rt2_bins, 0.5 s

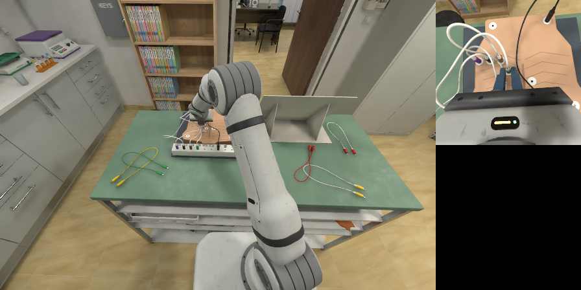R 726 228 84, 57 -1 -82, -2 -100 -1, 11. Base. Head 0 48. Camera 2 150 690, 67 0 -74, 0 -100 0

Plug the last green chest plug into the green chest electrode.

0 128 128 126 128 128 128 254 128 128 128 128 128
